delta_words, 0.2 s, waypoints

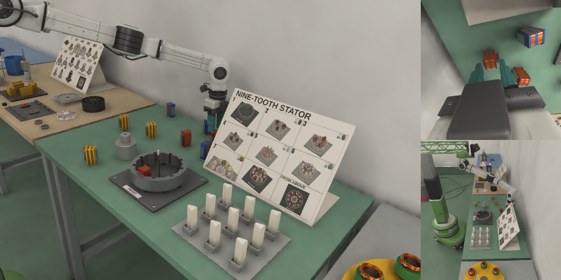R 47 533 1140, 0 100 0, -67 0 -74, 39. Base. Camera 616, 2 46 89, 100 -5 0

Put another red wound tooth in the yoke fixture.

R down 16 near 1 tipaway 0 close 39 B500500500
